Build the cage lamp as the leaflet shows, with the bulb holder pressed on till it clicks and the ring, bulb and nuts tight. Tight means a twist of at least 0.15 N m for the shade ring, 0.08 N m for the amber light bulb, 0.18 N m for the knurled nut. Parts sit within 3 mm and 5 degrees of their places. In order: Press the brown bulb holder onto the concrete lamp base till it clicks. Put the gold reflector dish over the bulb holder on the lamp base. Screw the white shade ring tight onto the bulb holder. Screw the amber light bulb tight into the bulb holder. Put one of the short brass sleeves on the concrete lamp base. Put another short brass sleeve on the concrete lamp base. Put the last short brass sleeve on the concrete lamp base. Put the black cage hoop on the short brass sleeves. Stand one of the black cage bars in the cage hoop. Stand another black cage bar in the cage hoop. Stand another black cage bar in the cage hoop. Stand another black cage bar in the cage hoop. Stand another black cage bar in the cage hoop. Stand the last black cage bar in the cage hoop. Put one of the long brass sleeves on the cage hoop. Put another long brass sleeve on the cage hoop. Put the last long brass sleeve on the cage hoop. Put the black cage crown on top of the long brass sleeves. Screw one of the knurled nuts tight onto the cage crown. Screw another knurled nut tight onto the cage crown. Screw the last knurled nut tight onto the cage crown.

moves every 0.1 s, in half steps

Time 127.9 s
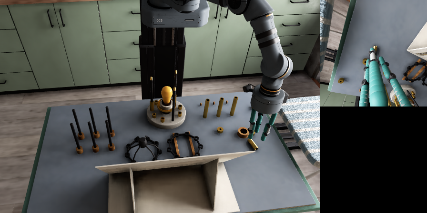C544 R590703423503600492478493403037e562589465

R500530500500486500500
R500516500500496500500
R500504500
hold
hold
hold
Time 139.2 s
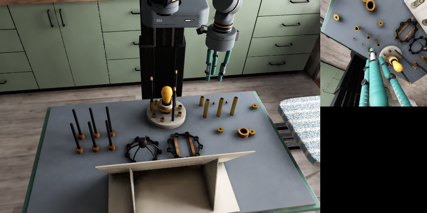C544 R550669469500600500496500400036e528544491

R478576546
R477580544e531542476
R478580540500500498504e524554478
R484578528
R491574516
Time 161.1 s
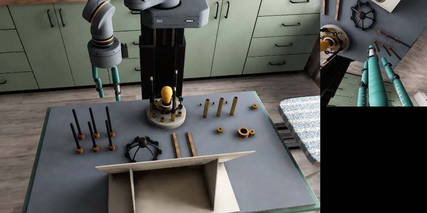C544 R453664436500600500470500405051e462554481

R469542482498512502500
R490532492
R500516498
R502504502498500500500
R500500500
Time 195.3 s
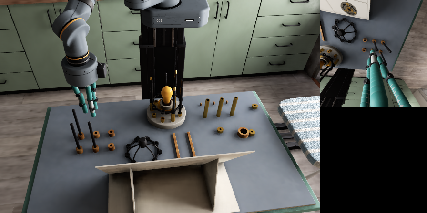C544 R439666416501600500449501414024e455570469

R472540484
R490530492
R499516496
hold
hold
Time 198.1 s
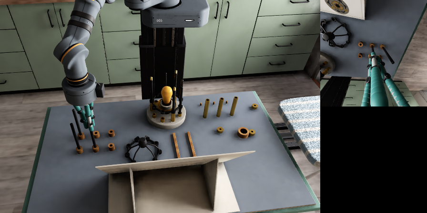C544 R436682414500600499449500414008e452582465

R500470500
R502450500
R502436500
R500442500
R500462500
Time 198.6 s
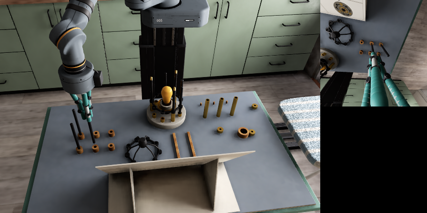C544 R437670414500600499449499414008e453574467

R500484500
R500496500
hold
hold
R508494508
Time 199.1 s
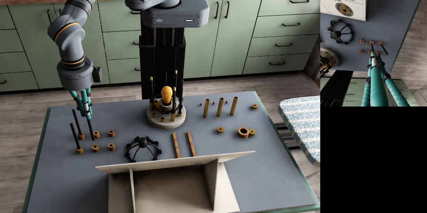C544 R437667414500600499449500414008e453573467

R516486517
R532472532
R546460547
R556450557e525436556
R561446562
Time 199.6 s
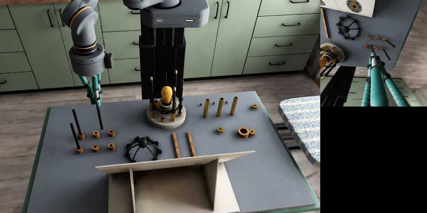C544 R446659424500600499449499414008e458560477

R562446566
R564448563
R564448563
R564446563
R564446565
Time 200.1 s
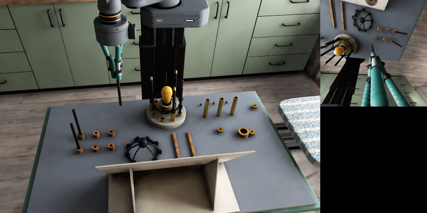C544 R463644441500600498449498414008e467545495

R564446563
R564446563
R564448563
R564448563
R564452563
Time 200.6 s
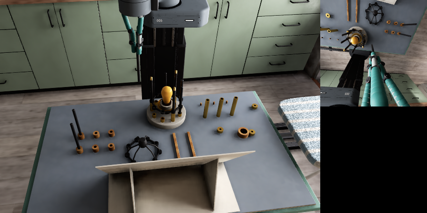C544 R480630459500600498449498414008e473536515

R566468563
R561492560
R548534546
R531570530
R516592515
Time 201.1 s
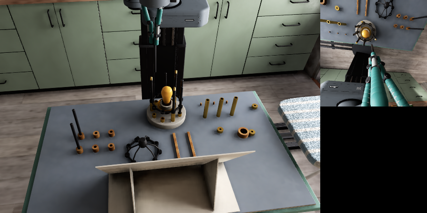C544 R493634473500600499449499414008e475534523

R505598505
R500594502
R500584500
R500560500e509520459
R500536498
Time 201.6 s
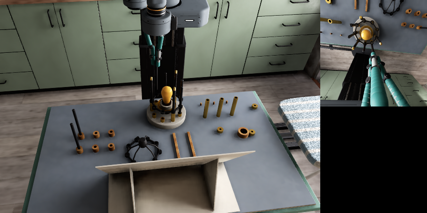C544 R494657474500600500449500414008e480538509

R500516500
hold
hold
hold
hold
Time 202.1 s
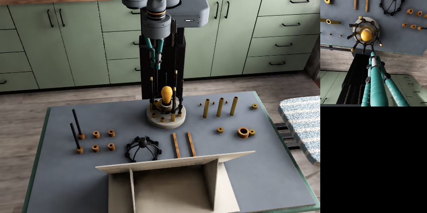C544 R494659474500600500449500414008e480538508

R498508498
R498516498498500500500
R498522500
R500524500
R500528500
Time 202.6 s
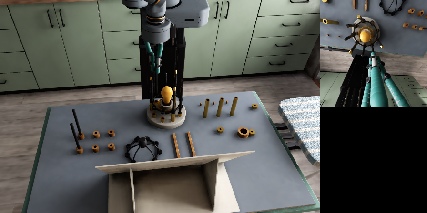C544 R494664473500600499449499414008e482540504

R500530500e504518483
R500528500e503522485
R500528500
R500528500
R500528500
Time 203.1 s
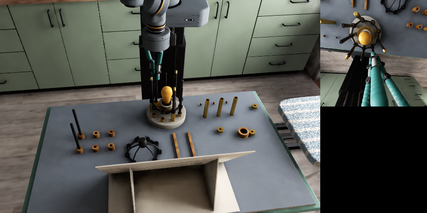C544 R494672473500600499448499414008e483545499

R500526500
R500522500
R500512500
hold
hold
R500502500500500500510
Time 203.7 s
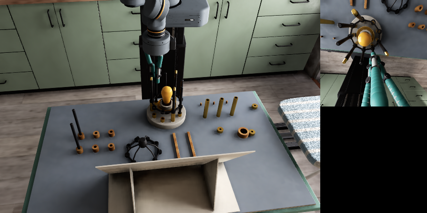C544 R494676473500600499449499414008e485548496

hold
hold
hold
hold
hold
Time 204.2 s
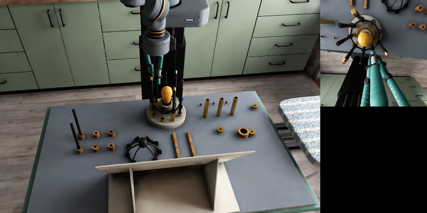C544 R494676473500600499449499414018e485548495

hold
hold
R500486500
R500468500
R500442498
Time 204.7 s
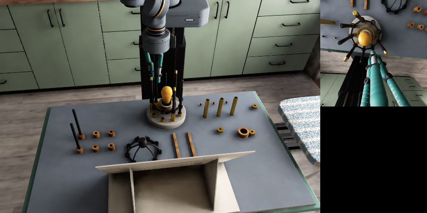C544 R494673473500600499448499414018e484546498

R495422497
R476418487
R451430474502500500505
R427462457
R410494447
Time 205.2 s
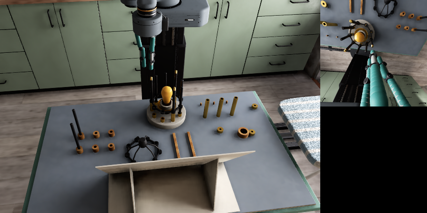C544 R484655468501600499449499414024e474539509

R403512444500500502500
R403514444
R403514446
R403514446
R403514444
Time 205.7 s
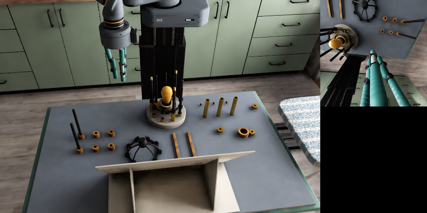C544 R459658453501600500449500414023e463545497

R401514445
R403514444
R403514444
R403514444
R405516446
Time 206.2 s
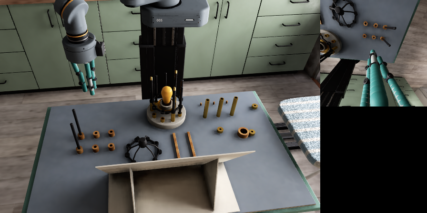C544 R433661438501600500449500414023e449557485

R417530453498500502500
R436544463
R464544477
R486534491
R497518497
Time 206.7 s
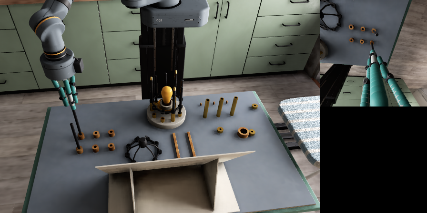C544 R419671430500600500449500414023e441570477

hold
hold
hold
hold
R502510502
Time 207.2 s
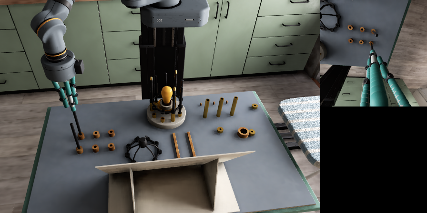C544 R419671429500600499449499414023e442570477

R502522502
R502538500
R500546498
R500540498
R500526500
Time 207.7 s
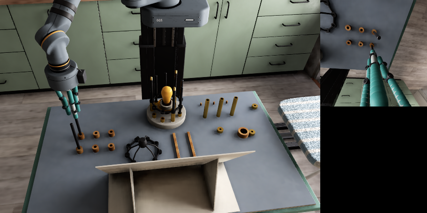C544 R419681429500600499449499414023e441575475

R500512502
hold
R500500500
R500500498500500500483
hold
R500500500
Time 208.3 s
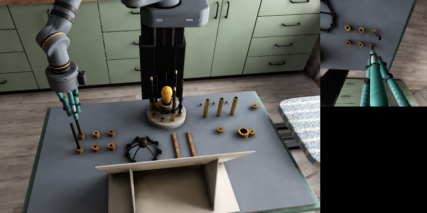C544 R419682429500600499449499414018e440576475

hold
hold
hold
hold
R500500500500500500497
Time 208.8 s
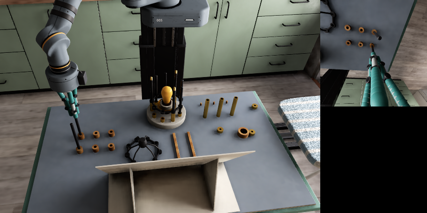C544 R419682429500600499449499414008e440576475

hold
hold
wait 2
R500486500
R500470500e503486512
R500448500e504478516
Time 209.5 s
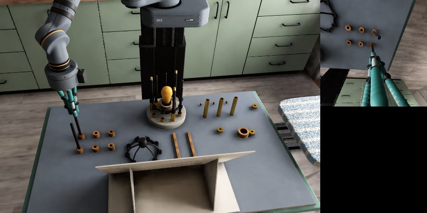C544 R419680429500600499449499414008e441575476

R500436500
R500444500
R502464500
R500482498
hold
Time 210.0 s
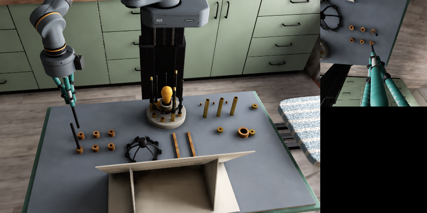C544 R419667429500600499449499414008e442569479

hold
hold
R513498503
R528496506
R550490511
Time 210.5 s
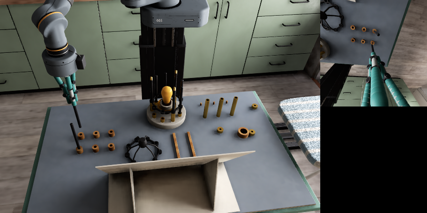C544 R422667430500600499449499414008e443567479

R571484514
R588480517
R595480519
R597480521
R597480521
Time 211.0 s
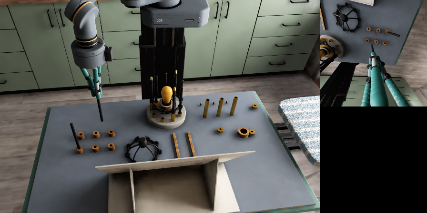C544 R445662435499600499449498414008e456556484

R599480520
R599480520
R599480520
R599482520
R599482520
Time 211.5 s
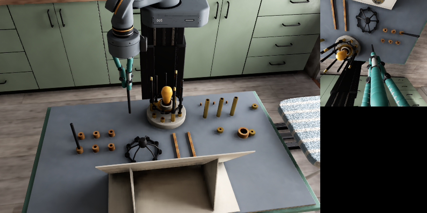C544 R472657441499600499449498414008e471548489

R599480520e545488518
R597480519
R593484520
R577504515
R556524512
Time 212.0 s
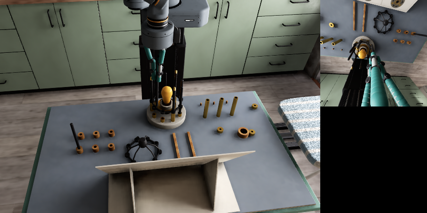C544 R497653447499600499449499414008e483545493

R530532505
R511528502
R500516502
hold
hold
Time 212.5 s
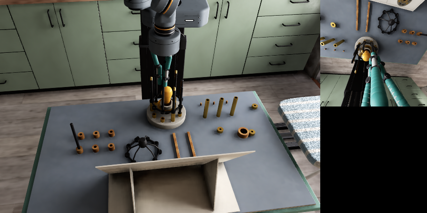C544 R501659448500600499449500414008e486547490

hold
hold
R500508498
R500516498
R500522498500500498500
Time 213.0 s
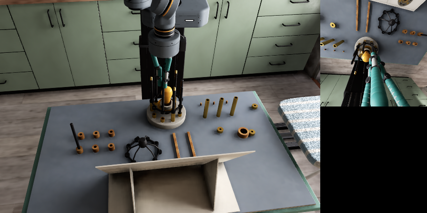C544 R501661447500600499449500414008e486547489

R500526500
R500528500
R500528500
R500528500
R500530500
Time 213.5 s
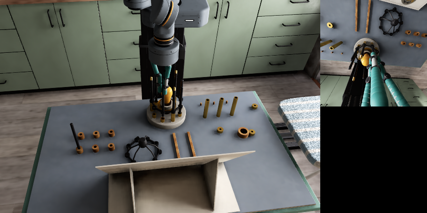C544 R501669447501600499449500414008e487551486

R500530500
R500528500
R500524500
R500522500
R500512500
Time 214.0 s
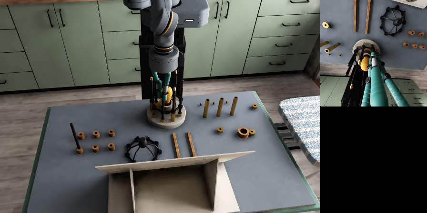C544 R501676447501600499449500414008e488555482

hold
hold
R500502500500500500510
hold
hold
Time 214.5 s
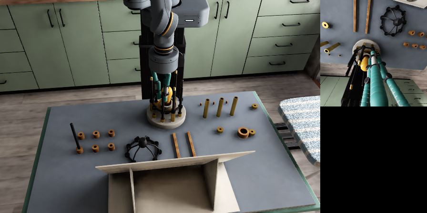C544 R501676447501600499449500414018e488555482

hold
hold
hold
R500488500
R500472500
R500450500
